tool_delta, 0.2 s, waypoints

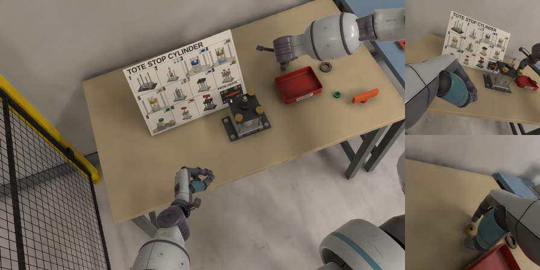R 192 1327 997, 0 100 1, 44 0 90, 26, tips 21 26 153, 22 90 154, 9 54 92. L -129 1206 457, 64 64 42, 55 0 -83, 0, tips 21 -50 153, 26 -64 155, 9 -56 79. Base. Camera 1350, -11 89 45, 99 12 0

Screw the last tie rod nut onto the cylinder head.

R500500501500500500497t500504500i500498500m500500500 L500500500t502489497i501512496m500500500 B500500500
